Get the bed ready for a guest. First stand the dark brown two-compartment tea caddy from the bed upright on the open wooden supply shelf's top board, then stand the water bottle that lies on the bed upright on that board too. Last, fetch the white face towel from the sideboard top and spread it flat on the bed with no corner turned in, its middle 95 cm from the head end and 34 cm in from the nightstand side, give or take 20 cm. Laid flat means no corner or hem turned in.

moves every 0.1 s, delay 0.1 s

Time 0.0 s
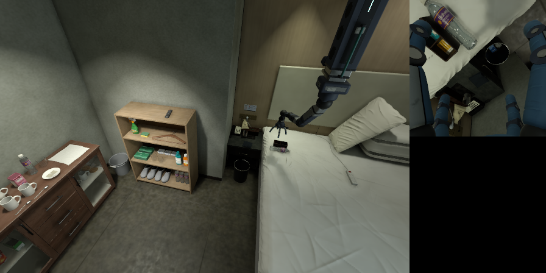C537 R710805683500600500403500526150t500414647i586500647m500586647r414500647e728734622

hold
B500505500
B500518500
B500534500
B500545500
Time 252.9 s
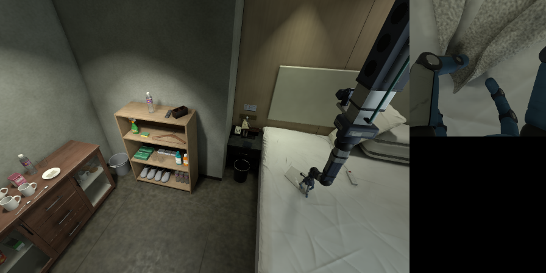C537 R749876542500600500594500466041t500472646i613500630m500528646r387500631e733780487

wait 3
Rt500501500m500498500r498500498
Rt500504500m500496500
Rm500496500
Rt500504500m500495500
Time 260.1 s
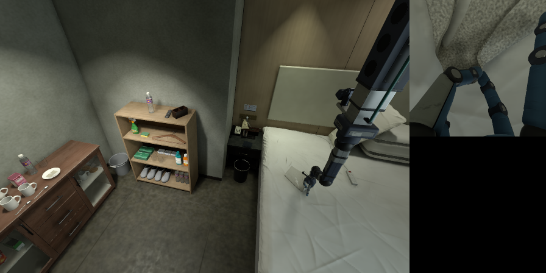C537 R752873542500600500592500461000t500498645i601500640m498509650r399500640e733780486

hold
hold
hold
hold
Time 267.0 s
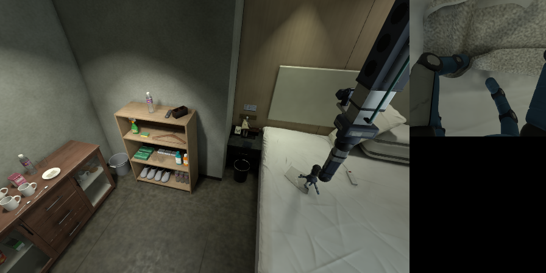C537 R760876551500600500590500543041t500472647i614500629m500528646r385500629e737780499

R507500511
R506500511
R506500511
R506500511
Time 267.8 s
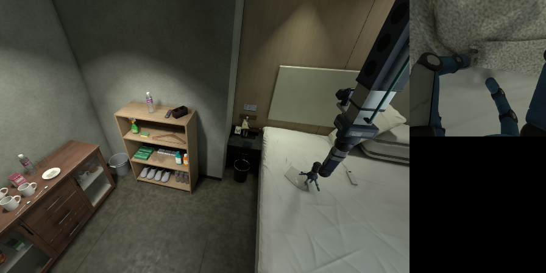C537 R766877561500600500590500543041t500472647i614500629m500528646r385500629e742778510

R506500509
R504500506
hold
hold
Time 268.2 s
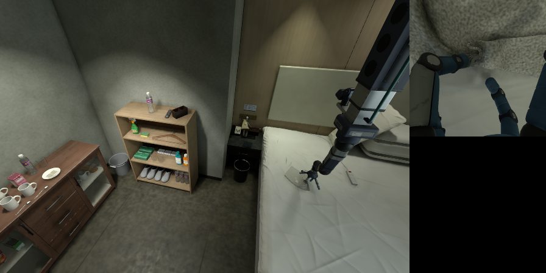C537 R768876564500600500590500543041t500472647i614500629m500528646r385500629e744778513

hold
R503500505
R505501510
R507500514
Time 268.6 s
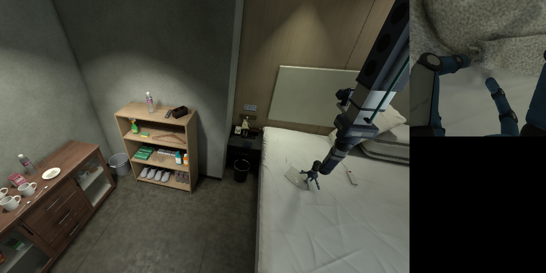C537 R769877565500600500590500543041t500472647i614500629m500528646r385500629e745777516

R506500513
R506500513
R506499512
R504499507
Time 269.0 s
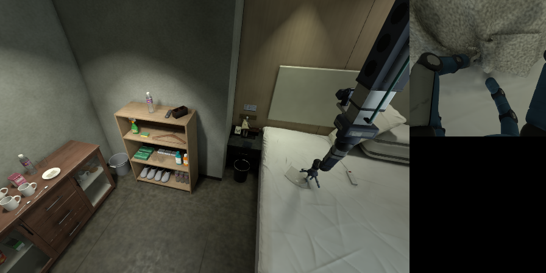C537 R772877571500600500590500543041t500472647i614500629m500528646r385500629e749774523

hold
hold
hold
R497493497500497500500
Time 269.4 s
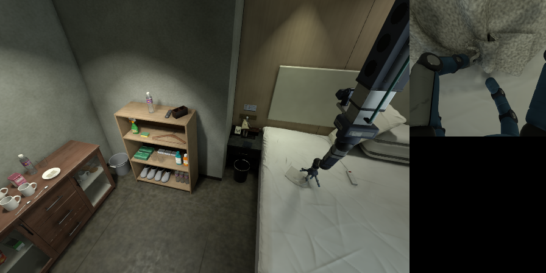C537 R772876572500600500590500543041t500472647i614500629m500528646r385500629e749774524

R494485493500493500500
R493479492500488500500
R494477495500484500500
R495480497500481500500
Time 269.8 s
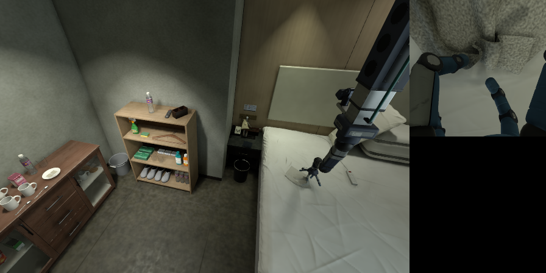C537 R770869570500600500584500555041t500472647i614500629m500528646r385500629e744777514

R495484497500481500500
R496489498500481500500
R496493498499481500500
R497495498499481500500
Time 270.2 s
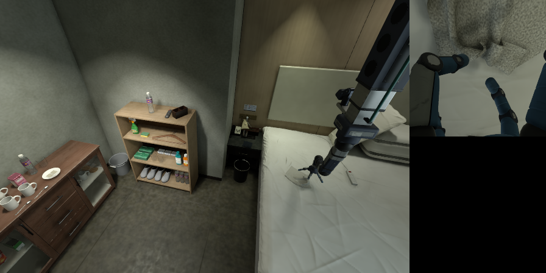C537 R768863569500600500565500576041t500472647i614500629m500528646r385500629e742778511

R497495498500481500500
R497495498500482500500
R496495498500482500500
R497495499500484500500
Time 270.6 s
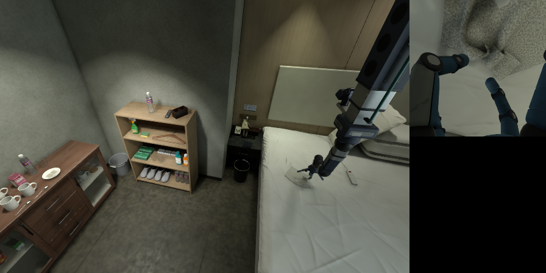C537 R767861568500600500540500591041t500472647i614500629m500528646r385500629e741779508

R498496498500487500500
R499498499500493500500
hold
hold
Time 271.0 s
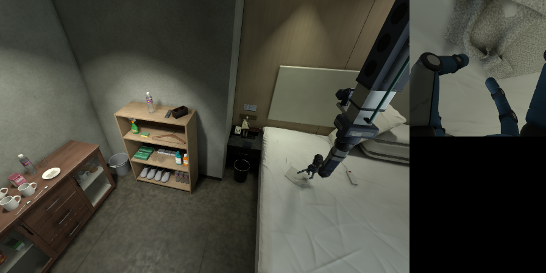C537 R766859567500600500525500597041t500472647i614500629m500528646r385500629e741779508

hold
B504501500
B515504500
B527508500
B530509501
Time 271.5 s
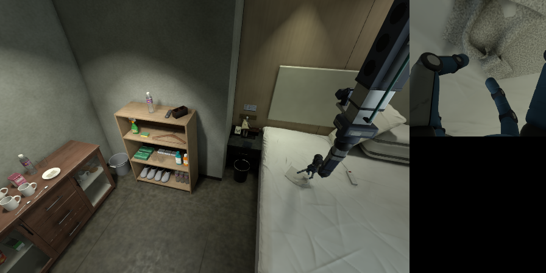C537 R765860571500600500526500597041t500472647i614500629m500528646r385500629e740779514

B522507501
hold
hold
hold
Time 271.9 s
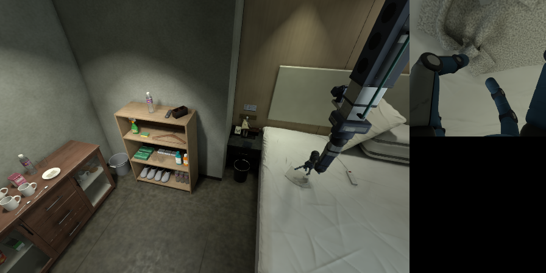C537 R764859580500600500526500597041t500472647i614500629m500528646r385500629e739779520

hold
hold
hold
R500507501t500503500m500498500
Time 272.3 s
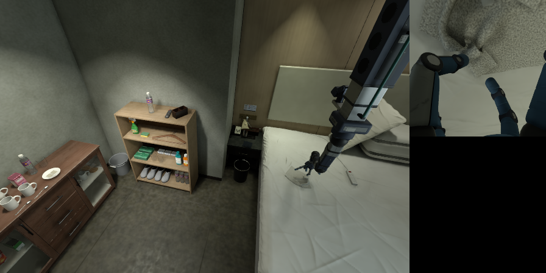C537 R764859579500600500526500597041t500472647i614500629m500528646r385500629e739779519

R500514502t500506500m500495500
R500520503
R500524502t500506500m500495500
R500522501t500504500m500495500
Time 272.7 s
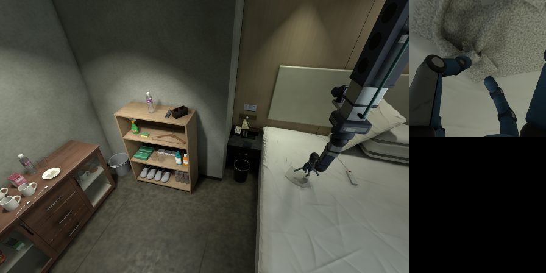C537 R764868580500600500525500597030t500478647i614500629m500524647r385500629e741778523

R500517500t500503500m500495500
R500513500t500505498i499500501m500492497r501500501
R499510499t500501500i500500499m500499500r500500499
Rm500500501r500500499
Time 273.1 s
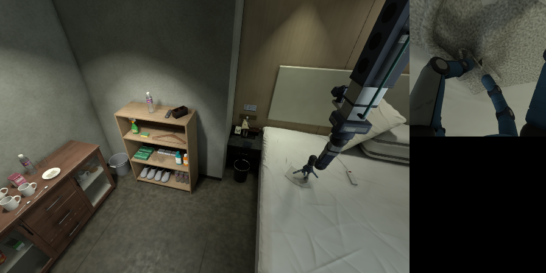C537 R764874580500600500526500597019t500483646i614500630m500517645r386500630e742777527

R500501499i501500499r499500499
hold
hold
hold
Rt500504500m500495500
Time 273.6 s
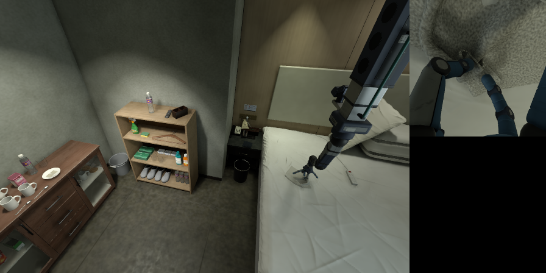C537 R764875580500600500526500597022t500482647i615500629m500519647r385500629e742777527

Rt500505500m500494500
Rt500505500m500494500
Rt500505500m500493499
Rt500505500m500493499
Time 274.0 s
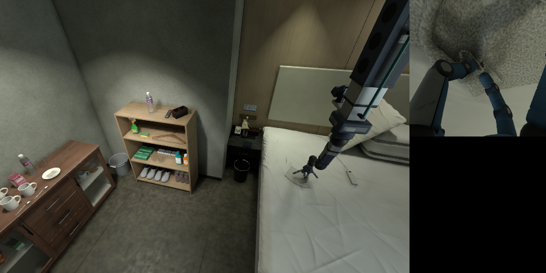C537 R764875580500600500526500597010t500487647i615500629m500513647r385500629e742777527

Rt500505500m500494500
Rt500506500m500494500
Rt500506499m500494499
Rt500507499m500492500
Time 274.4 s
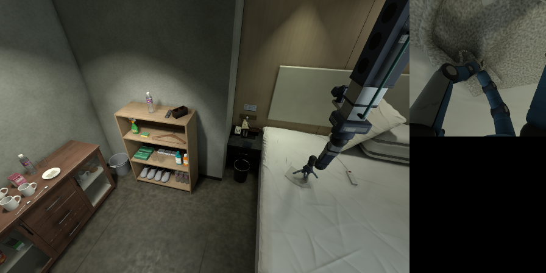C537 R764875580500600500526500597002t500491648i615500629m500509648r385500629e742777527

Rt500505498m500491500
Rt500514492i497500502m500480488r503500503
Rt500524485i494500505m500465473r506500505
Rt500529479i494500505m500459461r506500505
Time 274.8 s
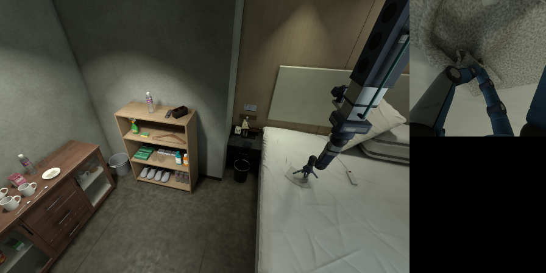C537 R764875580500600500526500597000t500496646i612500631m501506649r387500631e742777527

Ri494500505m499459463r506500505
Rt500525480i494500505r506500505
Ri493500505r506500505
Ri493500504r507500505
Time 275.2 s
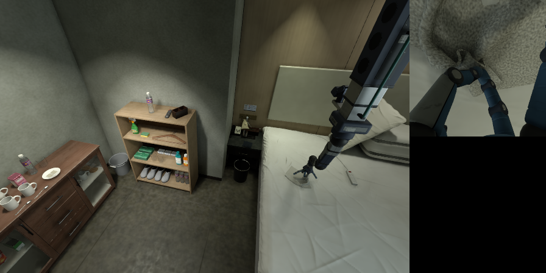C537 R764875580500600500526500597000t500499645i605500637m501507649r394500637e742777527

Rt500524481i493500504
Ri493500504
R501497501i493500504r502500501
R503490501i493500504r503500502
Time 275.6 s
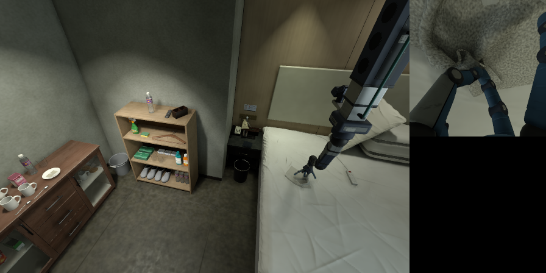C537 R764874580500600500526500597000t500500645i596500642m501507649r400500640e742777526

R505486501i493500503r503500502
R505485500r503500502
R504488500r501500500
R501494499
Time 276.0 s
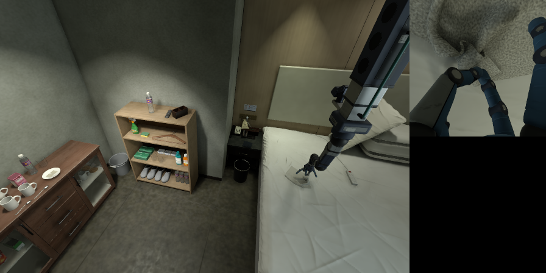C537 R766868580500600500526500597000t500500645i590500645m501507649r403500642e741778524

Rt500496502i505500498m499497497r497500498
Ri514500493r494500496
Rt500497501i518500490r490500493
Rt500507496i507500496m499484491r498500499
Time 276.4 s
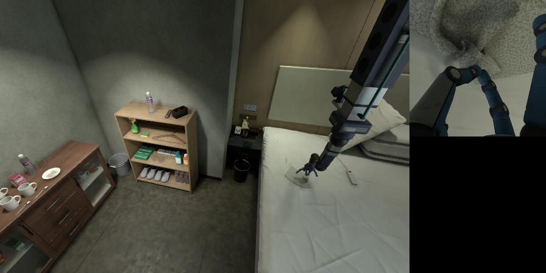C537 R766868580500600500526500597000t500496647i601500639m500509649r398500639e741778524

Rt500508495i493500504r507500504
Rt500504497i493500504m500490494r507500504
Rt500500499i494500503m500494496
Rt500501499i502500499r498500499
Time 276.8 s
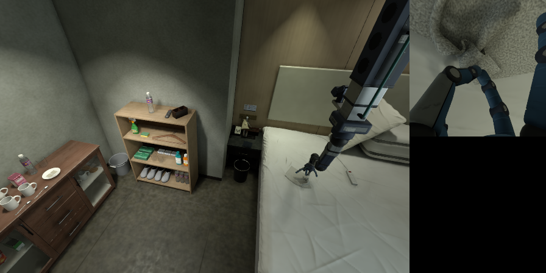C537 R766868580500600500526500597000t500496646i596500642m500508648r403500641e741778524

Ri504500497m500493496r496500498
R500500500500503500500t500500499i506500497m500495497r496500497
R500500500500509500500t500492501i508500495m500504499r493500495
R500499500500517500500t500483501i512500491m500515500r488500491
R499498500500525500500t500481501i512500491m500519500r487500491
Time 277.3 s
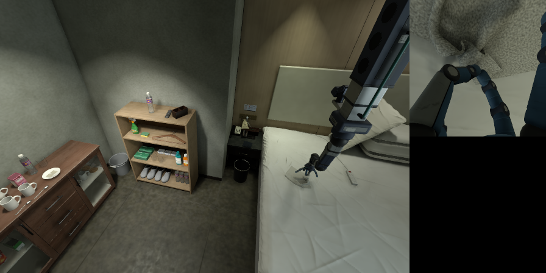C537 R766868580500600500535500594001t500491646i604500637m501508647r396500637e741778524

R499498500500530500500t500485500
R499498500500532500500t500493500
R499497500500533500500
R498497500500533500500m499501500
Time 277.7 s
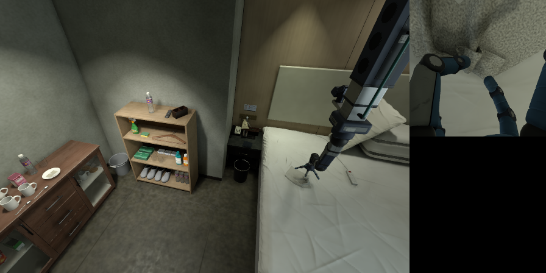C537 R766867580500600500573500569036t500474646i615500629m501526647r386500629e741778523

R498498500500533500500
R499498500500534500500t500501500
R499497500501533500500m500499499
R499497500501532500500
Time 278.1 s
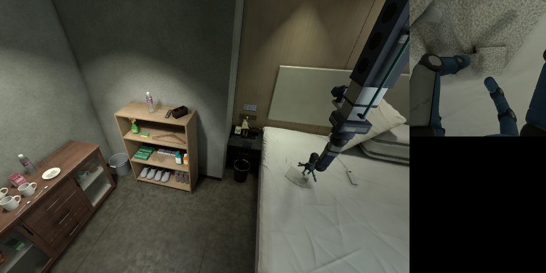C537 R765865580501600500597500524036t500474647i615500629m500526647r386500629e740778522

R499498499500528500500
R499499500500522500500
R499499500500514500500
R500499500500506500500
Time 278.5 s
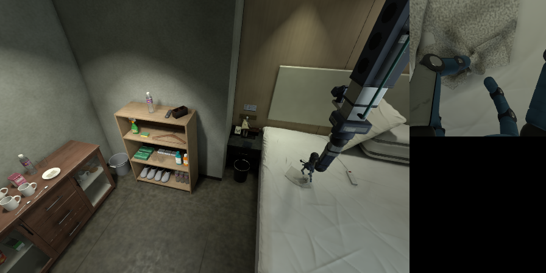C537 R765865580501600500599499486035t500475647i615500629m500525646r386500629e740778522

R500500500
hold
hold
R499508500500501501500t500503500m500498500
R498517501500502501500t500505500m500496500
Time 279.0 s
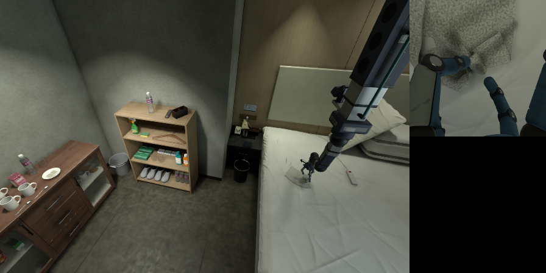C537 R764865580501600500598499483035t500475647i615500629m500525646r386500629e740778522

R498521501500502500500t500505500
R497520500500502499500m500496500
R497517499500502500500t500505498i499500501m500493497r501500501
R498512499501502500500t500501500i499500500m500500501r500500499
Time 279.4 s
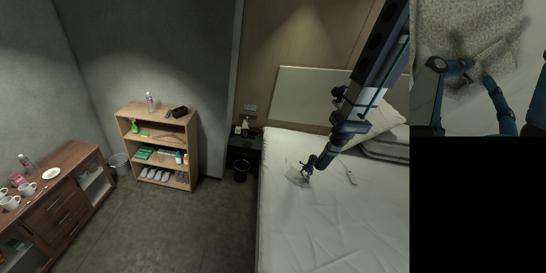C537 R763874580500600500598499479025t500480647i615500629m500521646r386500629e742777527

R500506500t500502499m500498499r501500500
Rt500505498i497500503m500493497r504500503
R500500500t500507497i494500505m500490496r505500504
Rt500497502i501500499m500502502r499500500
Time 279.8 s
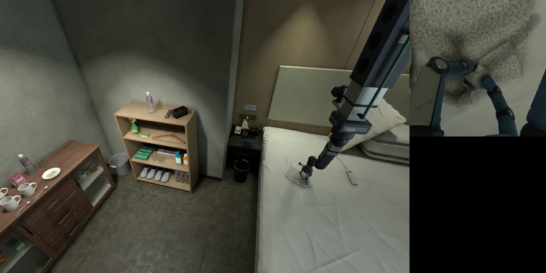C537 R763876580500600501597500478015t500485645i613500630m500516644r388500631e742777527

Rr497500498
Rt500494502i507500493r496500497
hold
Rt500504500i505500496m500497500
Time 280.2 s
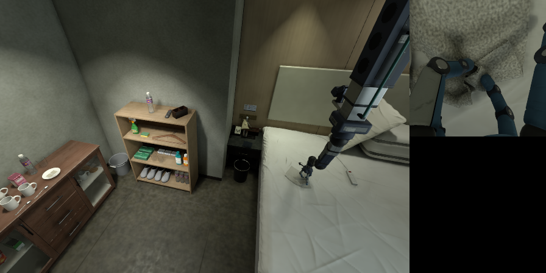C537 R763876580500600501598500478022t500480647i610500633m500519646r386500629e742777527

Rt500505500m500495500
Rt500505500
Rt500505500m500495500
Rt500505500m500495500
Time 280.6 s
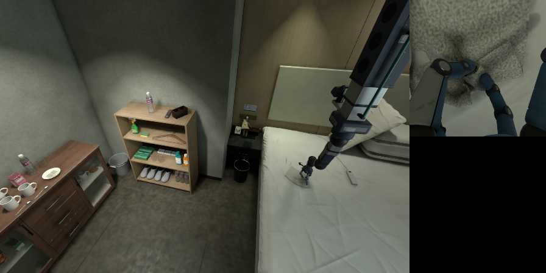C537 R763876580500600501598500478013t500485647i614500630m500515647r385500629e742777527

Rt500505500m500495500
Rt500505500m500494500
Rt500505500m500494500
Rt500505500m500494500
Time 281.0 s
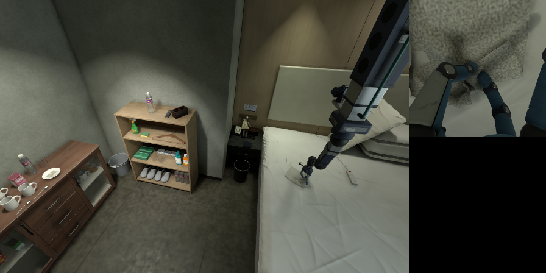C537 R763876580500600501598500478003t500491647i614500629m500510648r385500629e742777527

Rt500507499m500492499
Rt500508498m500490500
Rt500509495m500486494
Rt500521488i497500502m500471481r503500503
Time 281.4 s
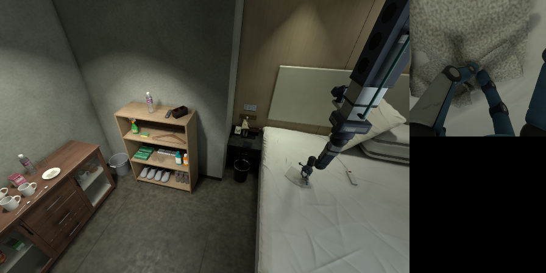C537 R763876580500600501597500478001t500491650i615500629m499508651r385500629e742777527

Rt500530479i494500505m501458466r506500505
Rt500532476i494500505m501455461r507500506
Rt500531477i494500505r506500505
Rt500526480i494500505m501458464r506500505
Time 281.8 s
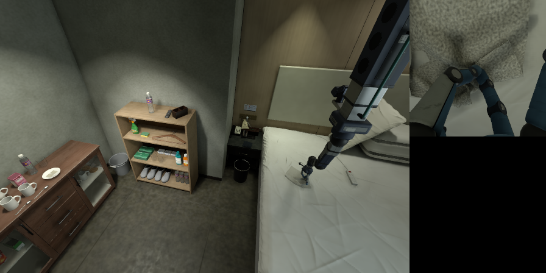C537 R763876580500600500598500478000t500498646i609500634m499505649r391500634e742777527

Ri493500505m501458463r507500505
Ri493500505
hold
R503495500500501500500i496500503r504500502
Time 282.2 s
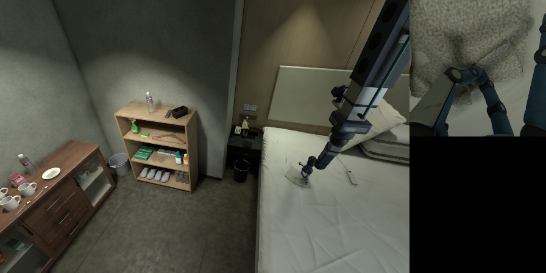C537 R763876580500600501598500478000t500498646i602500640m499506650r398500639e742777527

R506489500500502500500i498500501r504500502
R507487499500502500500i499500500r504500502
R506487499500502500500i501500499r505500503
R504492499r505500503
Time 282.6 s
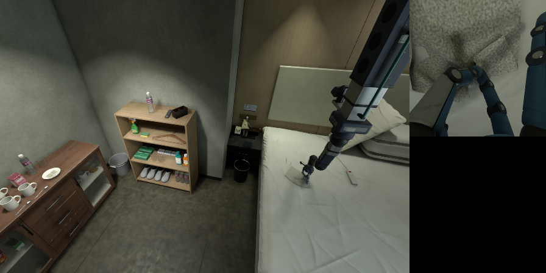C537 R765872580500600501597500475000t500498646i596500643m499506650r402500642e742778524

hold
Rr502500501
Rt500498501i508500495m501498497r497500498
Ri512500491r490500494
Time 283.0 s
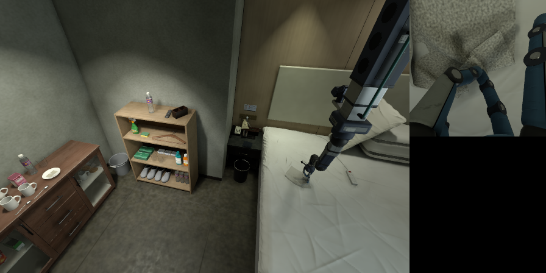C537 R766870579500600501597500475000t500498646i597500643m499507650r406500644e742778524

Ri514500490r485500491
R500499500i512500491r488500492
R502498497t500495501i509500492m501501499r491500493
R504497492t500479502i504500497m501516500r493500494
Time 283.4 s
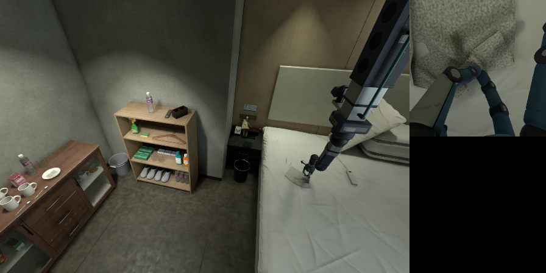C537 R766870579500600501597500475000t500495647i610500633m499509649r392500635e741778523

R505496488t500470501i504500496m501527499r493500495
R506495486t500471499m500530498r495500496
R506495486t500481498
R505495488i502500498
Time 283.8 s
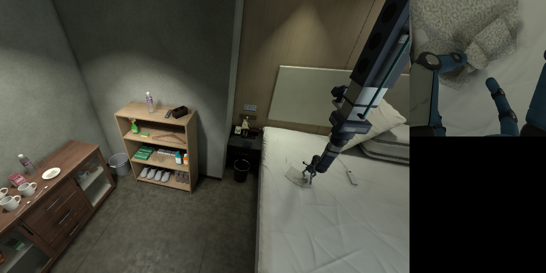C537 R769868573500600501597500475058t500462647i613500630m500536647r385500629e740779518

R503497492
hold
hold
hold
R495500504498500496500t500503500m500498500
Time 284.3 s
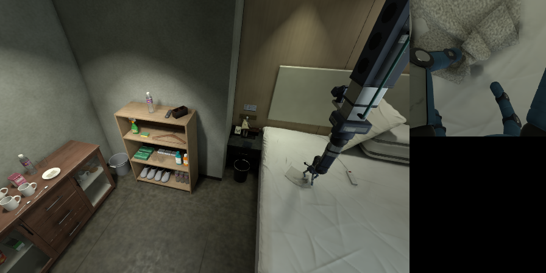C537 R769867571500600501597500475066t500459647i614500629m500541646r385500629e739779516

R490500507497500491500t500506500m500494500
R486501510497500488500t500509500m500491500
R486501509496500486500t500510500m500489500
R486500510496500485500t500511500m500489500
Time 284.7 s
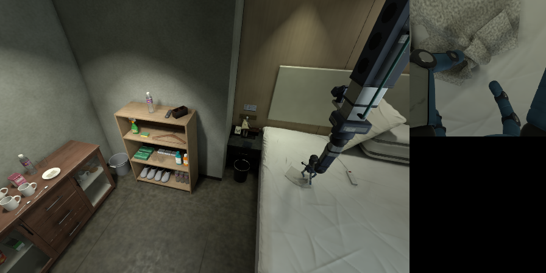C537 R766867574514599496596486475052t500466647i614500629m500535646r385500629e736779521

R486501510496501485500t500511500m500488500
R489507507497501487500t500507498i499500501m500491497r501500501
R492513506498500490500t500501500i501500500m500499500r500500499
R497517503498500495500t500501500m500500501
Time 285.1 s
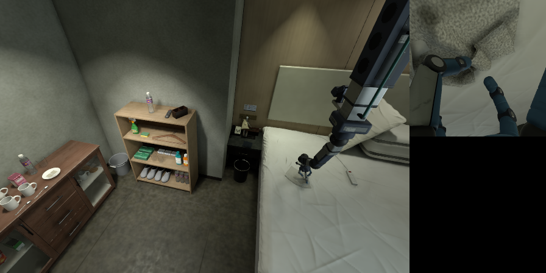C537 R761869578534594492590465475028t500478646i614500630m500522645r386500629e731776533

R501516502t500503499i500499500m500496499r500500499
R502510499500500500500t500514494i495500504m500481491r501500501
Rt500501500i499500500m500499500r497500497
Rt500501500i499500501m500497500r497500497
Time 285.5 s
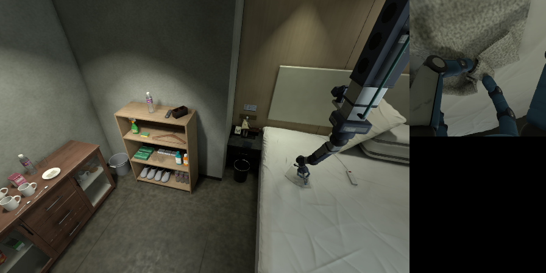C537 R761875578537592490589462476013t500485643i612500631m500513642r390500633e731774537

Rt500503499i496500504m500495499r501500500
Rt500505498i494500505m500493497r504500503
R502500500t500502500m500498499r505500504
R507500499t500498502i494500505m500503502
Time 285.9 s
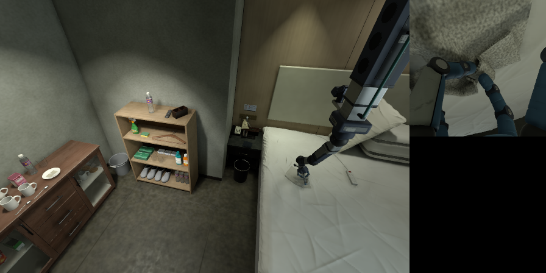C537 R761875578537593490589462476007t500487643i608500635m500510642r395500637e731774537

R510500497t500497502i493500504m500505503r499500499
R511500496t500493502i508500493m500510504r491500492
R510500497t500494502i510500492m500508503
R508500498r491500492
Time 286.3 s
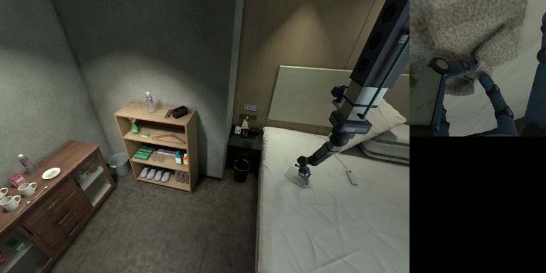C537 R765875577536593490590462476020t500482646i607500635m500517645r395500637e733775536

R504500499
Ri501500499r494500495
R500500501r494500495
Rr494500495
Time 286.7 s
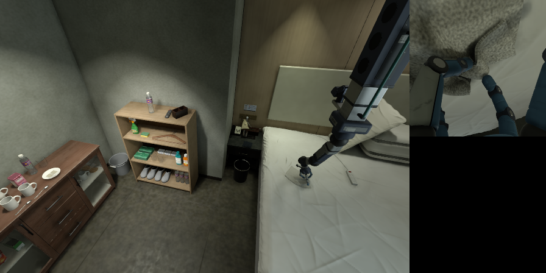C537 R767875576536593490589462476026t500479647i614500630m500521646r391500634e733775535

R500500500t500501500
Rt500504500m500496500
Rt500505500
Rt500505500m500495500
